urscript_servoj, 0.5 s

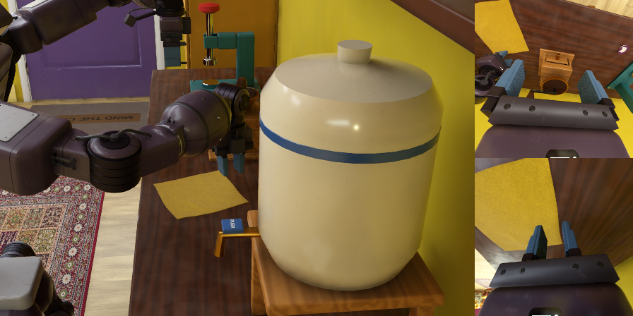R joints 92 40 -61 74 -101 95 -58, 758 -97 956, 0 0 -100, 94 33 0, 29. L joints 120 58 -72 98 -70 98 -111, 629 95 1179, 0 0 -100, 0 100 0, 94. Torso joints 168. Camera 649 -1371 1617, 9 89 -45, 100 -10 0
servoj([1.6112, 0.7050, -1.0581, 1.2897, -1.7599, 1.6498, -1.0132]) # right
rq_move(176) # right
servoj([2.0899, 1.0144, -1.2649, 1.7136, -1.2297, 1.7122, -1.9442]) # left
rq_move(0) # left
set_torso([0.168])

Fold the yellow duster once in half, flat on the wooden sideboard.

servoj([1.5703, 0.6739, -1.0857, 1.2628, -1.7945, 1.5905, -1.0278]) # right
